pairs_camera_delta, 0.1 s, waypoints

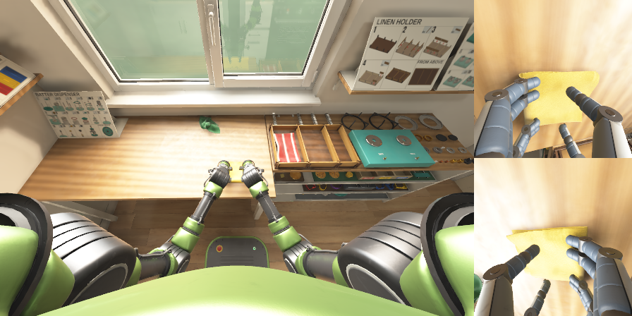R 44 90 932, -12 30 95, -3 95 -31, 40, tips 0 -29 145, 12 28 146, -12 28 146. L -53 93 933, 12 31 94, -2 -95 31, 40, tips 0 29 145, 12 -28 147, -12 -28 147. Base. Head 0 58. Camera 1651, 0 -53 -85

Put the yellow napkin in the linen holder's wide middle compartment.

R: position x=+0 y=-5 z=-7 rotation rx=-0.8 ry=+0.3 rz=+0.2 grip=+1 thumb thumb_x=+0 thumb_y=+0 thumb_z=+0 index index_x=+0 index_y=+1 index_z=+0 middle middle_x=+0 middle_y=+1 middle_z=+0 | L: position x=+0 y=-5 z=-8 rotation rx=-0.6 ry=+0.4 rz=+0.0 thumb thumb_x=+0 thumb_y=+1 thumb_z=+0 index index_x=+0 index_y=-1 index_z=-1 middle middle_x=+0 middle_y=-1 middle_z=+0 | base forward=+0 left=+0 turn_left=+0.0 | head pan=+0.2 tilt=+0.0
